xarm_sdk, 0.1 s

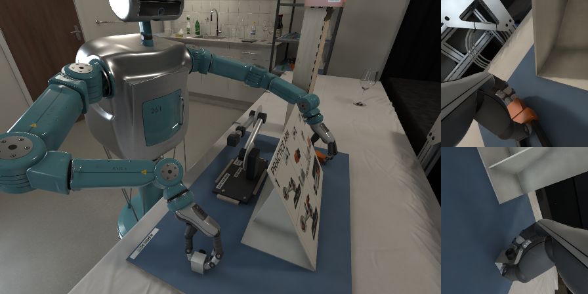R 578 -316 40, 13 -41 -90, 95 30 0, 30, tips 15 24 125, 21 69 126, 4 69 126. L 709 321 39, 0 0 -100, -98 21 0, 50, tips 15 -14 124, 21 -79 125, 4 -79 125. Base. Camera 789 -555 558, -47 71 -53, 83 56 1
right.set_servo_cartesian([578.4, -316.3, 40.5, -179.9, 25.3, 107.5])
right.set_gripper_position(264)
right.move_thumb(15.2, 24.1, 124.8)
right.move_index(21.1, 69.0, 125.6)
right.move_middle(4.3, 68.9, 125.7)
left.set_servo_cartesian([709.3, 321.5, 38.7, 179.8, 0.0, -101.9])
left.set_gripper_position(440)
left.move_thumb(15.3, -14.3, 124.5)
left.move_index(21.3, -78.6, 125.4)
left.move_middle(4.3, -79.4, 125.4)
base.move(0.0, 0.0, 0.0)

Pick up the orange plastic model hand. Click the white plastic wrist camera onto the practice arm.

right.set_servo_cartesian([578.5, -316.4, 40.4, -179.9, 25.3, 107.5])
right.set_gripper_position(93)
right.move_thumb(18.2, 56.2, 112.2)
right.move_index(20.1, 48.6, 118.1)
right.move_middle(4.3, 58.5, 121.1)
left.set_gripper_position(273)
left.move_thumb(18.3, -51.4, 113.9)
left.move_index(20.2, -55.3, 119.9)
left.move_middle(4.3, -68.1, 121.9)
base.move(-0.3, 0.0, 0.0)
